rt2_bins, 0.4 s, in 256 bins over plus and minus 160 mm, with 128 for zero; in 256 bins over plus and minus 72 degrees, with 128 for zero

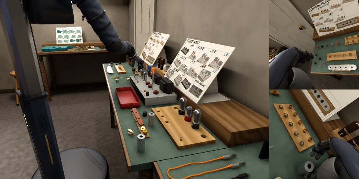R 603 -53 79, 0 0 -100, 100 -1 0, 40, tips 15 19 125, 24 74 125, 6 75 125, -10 40 66, -22 39 59. L 459 330 454, 0 0 -100, -100 0 0, 96, tips 15 12 123, 21 -106 124, 4 -106 125, -13 -107 122, -28 -104 102. Base. Camera -291 -955 450, 64 66 -38, 72 -69 0

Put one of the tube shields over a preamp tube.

0 127 128 111 129 128 127 148 128 128 128 128 128 128 128 128 128 128 128 128 128 128 128 128 128 128 128 128 128 0 128 128 128 128 128 128 128 128 128 128 128 128 128 128 128 128 128 128
